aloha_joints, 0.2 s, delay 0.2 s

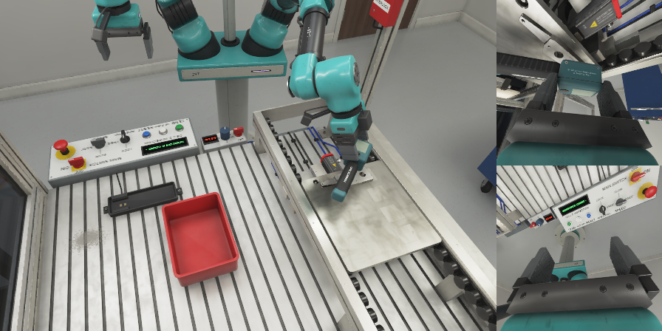R joints -12 26 79 -20 80 16, 636 -280 378, 0 0 -100, 0 -100 0, 94. L joints -9 57 53 -47 68 -101, 858 261 227, 24 36 -90, -82 58 1, 67. Camera 1389 -62 816, -64 7 -77, 10 100 1
[-0.165, 0.996, 0.923, -0.818, 1.187, -1.764, 0.72, -0.205, 0.450, 1.384, -0.348, 1.391, 0.282, 1.00]

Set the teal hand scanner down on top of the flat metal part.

[-0.151, 0.994, 0.923, -0.826, 1.165, -1.795, 0.61, -0.205, 0.451, 1.384, -0.349, 1.391, 0.282, 1.00]
